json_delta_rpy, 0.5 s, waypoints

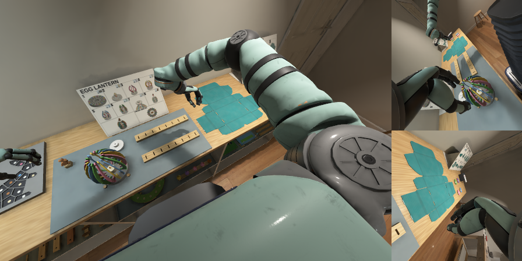R 488 -232 257, -36 -16 -92, 26 -96 7, 9, tips 13 28 105, 17 50 105, 4 50 105. L 383 366 334, 0 -2 -100, -34 94 -2, 46, tips 12 -10 104, 18 -69 106, 3 -69 106. Base. Head -25 55. Camera 60 -30 708, 52 -24 -82, -42 -91 0

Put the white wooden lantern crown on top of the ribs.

{"right": {"position": {"x": 0.0, "y": 0.4, "z": 0.1}, "rotation": {"roll": -0.1, "pitch": 0.0, "yaw": 0.0}, "thumb": {"thumb_x": -0.1, "thumb_y": 0.1, "thumb_z": 0.0}, "index": {"index_x": 0.0, "index_y": 0.1, "index_z": 0.0}, "middle": {"middle_x": -0.3, "middle_y": 0.3, "middle_z": 0.2}}, "left": {"position": {"x": -0.3, "y": -0.3, "z": 0.2}, "rotation": {"roll": 0.0, "pitch": -0.1, "yaw": 0.0}, "thumb": {"thumb_x": 0.2, "thumb_y": 0.5, "thumb_z": 0.0}, "index": {"index_x": 0.0, "index_y": -0.2, "index_z": 0.0}, "middle": {"middle_x": 0.1, "middle_y": 0.8, "middle_z": -0.1}}, "base": {"forward": -9.6, "left": -17.8, "turn_left": -11.5}}
